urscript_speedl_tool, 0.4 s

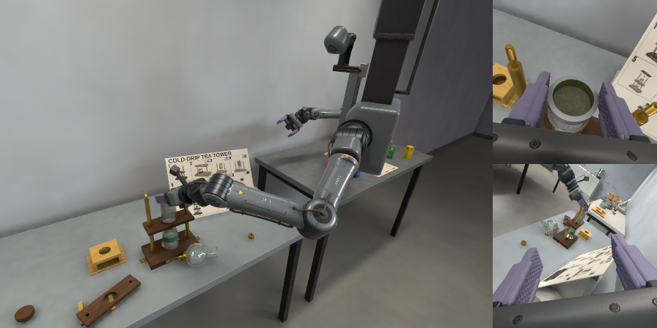R 226 382 1285, -57 9 -82, -66 -65 38, 81. L -258 501 769, -70 44 56, 62 0 78, 57. Base. Camera 757, 2 42 90, 100 -5 0

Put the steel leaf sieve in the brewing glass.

speedl(in_tool([0.000, 0.000, 0.000, 0.00, 0.00, 0.00]), a=5) # right
rq_move(35) # right
speedl(in_tool([-0.057, -0.001, 0.026, 0.00, 0.00, 0.00]), a=5) # left
rq_move(128) # left
set_base([0.000, 0.000, 0.000])
